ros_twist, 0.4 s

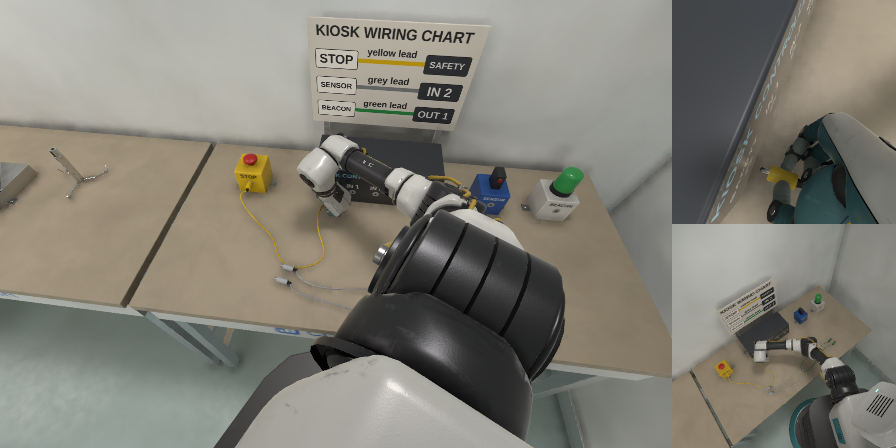R 384 -556 36, 58 -15 -80, -79 -35 -50, 2, tips 18 34 106, 19 58 108, 7 45 63, -10 43 56, -22 42 50. Base. Head -57 53. Camera 32 -68 727, 33 -50 -80, -84 -55 0

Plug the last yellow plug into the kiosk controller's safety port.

twist: {linear: {x: 0.016, y: -0.036, z: 0.003}, angular: {x: 0.03, y: 0.02, z: -0.05}}
gripper: {position: 0.000}
thumb: {thumb_x: 0.000, thumb_y: 0.000, thumb_z: 0.000}
index: {index_x: 0.002, index_y: -0.001, index_z: -0.003}
middle: {middle_x: 0.000, middle_y: 0.000, middle_z: 0.000}
ring: {ring_x: 0.000, ring_y: 0.000, ring_z: 0.000}
little: {little_x: 0.000, little_y: 0.000, little_z: 0.000}
cmd_vel: {linear: {x: 0.000, y: 0.000}, angular: {z: 0.000}}
head: {pan: 0.00, tilt: 0.00}
